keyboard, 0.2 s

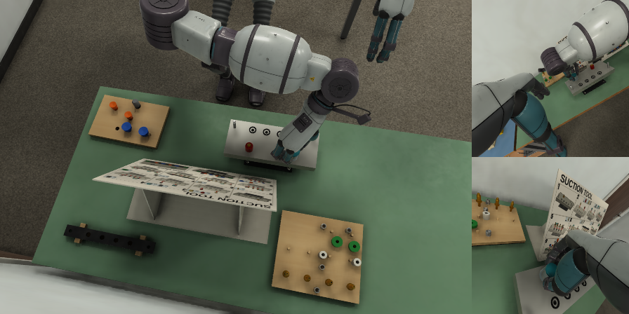R 134 868 347, 0 100 0, -82 0 -58, 27, tips 20 33 153, 33 81 154, 8 80 154. L 326 662 580, 0 100 0, 19 0 98, 119, tips 21 14 152, 30 -130 154, 6 -130 154. Base. Camera 1772, -3 93 36, 100 3 0

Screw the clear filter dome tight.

R> thumb 0 -1 -1 index -1 1 0 middle -1 1 0
